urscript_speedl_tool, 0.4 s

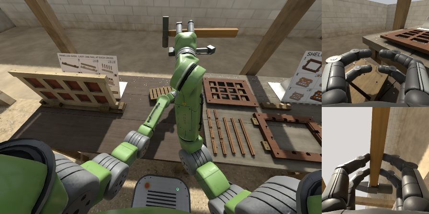R 87 177 484, 8 -5 100, 12 99 4, 19, tips 20 -15 146, 18 20 146, -18 14 144, -18 -18 147. L 199 570 622, 73 10 68, 68 -1 -73, 12, tips 18 14 131, 18 -14 131, -18 -14 131, -18 14 131. Base. Head 6 53. Camera 1402, 0 80 60, 100 0 0

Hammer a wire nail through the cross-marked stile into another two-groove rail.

speedl(in_tool([-0.001, -0.001, -0.001, 0.00, 0.00, 0.00]), a=5) # right
rq_move(246) # right
set_thumb([0.000, 0.000, 0.000]) # right
set_index([0.000, 0.000, 0.000]) # right
set_middle([0.000, 0.000, 0.000]) # right
set_ring([0.000, 0.000, 0.000]) # right
speedl(in_tool([-0.019, 0.003, 0.010, 0.01, 0.00, 0.01]), a=5) # left
rq_move(231) # left
set_thumb([0.000, 0.000, 0.000]) # left
set_index([0.000, 0.000, 0.000]) # left
set_middle([0.000, 0.000, 0.000]) # left
set_ring([0.000, 0.000, 0.000]) # left
set_base([0.000, 0.000, 0.000])
set_head([0.00, 0.00])
